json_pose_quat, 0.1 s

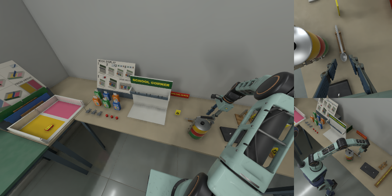R 574 -203 108, -1 19 -98, 100 1 -1, 46. Base. Camera 0 156 739, 70 19 -69, 25 -97 0
{"arm": {"position": [0.574, -0.203, 0.108], "rotation": [0.071, -0.701, -0.707, -0.064], "gripper": 0.046}, "base": [0.000, 0.000, 0.000]}

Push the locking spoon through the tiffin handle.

{"arm": {"position": [0.575, -0.203, 0.087], "rotation": [0.073, -0.705, -0.702, -0.071]}}
